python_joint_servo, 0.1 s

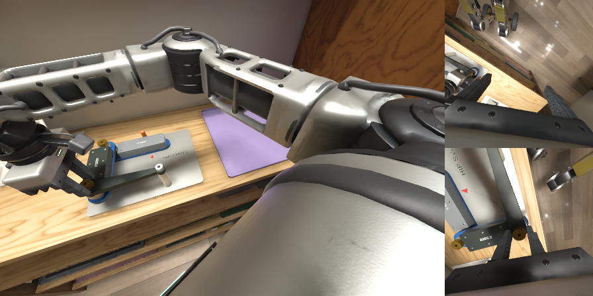R joints 90 1 -90 78 -90 90 -166, 429 72 114, 0 0 -100, -90 44 0, 32. L joints 3 126 27 113 135 -99 34, 300 310 353, 0 0 -100, 0 100 0, 110. Torso joints 368. Base. Head -42 50. Camera 97 -51 436, 48 -43 -77, -67 -74 0
right.servo_j([1.577, 0.011, -1.575, 1.368, -1.566, 1.568, -2.897])
right.gripper.move(0.032)
left.servo_j([0.050, 2.199, 0.471, 1.967, 2.358, -1.724, 0.601])
left.gripper.move(0.110)
torso.move(0.368)
base.move(0.000, 0.000, 0.000)
head.move(-0.734, 0.873)

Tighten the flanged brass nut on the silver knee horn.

right.servo_j([1.576, 0.010, -1.575, 1.367, -1.566, 1.569, -2.892])
right.gripper.move(0.000)
head.move(-0.733, 0.872)
